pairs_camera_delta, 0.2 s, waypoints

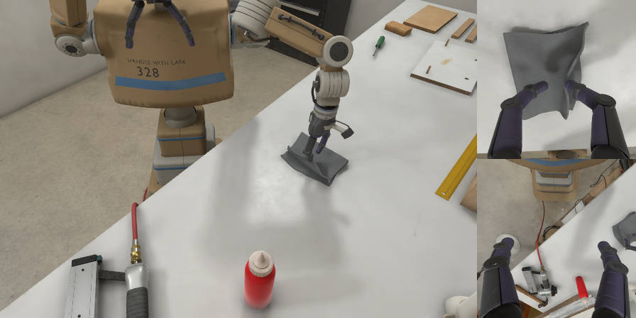R -187 -281 775, 0 69 72, 100 -5 5, 126, tips 0 -74 146, 0 74 147. L 222 -16 939, 0 69 72, -68 53 -51, 25, tips 0 21 146, 0 -21 147. Camera 1569, 0 -69 -72

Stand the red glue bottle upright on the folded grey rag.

R: position x=+0 y=-1 z=+0 rotation rx=-0.1 ry=+0.1 rz=-0.1 | L: position x=+6 y=-32 z=-33 grip=+39 thumb thumb_x=+0 thumb_y=+23 thumb_z=+0 index index_x=+0 index_y=-24 index_z=+0
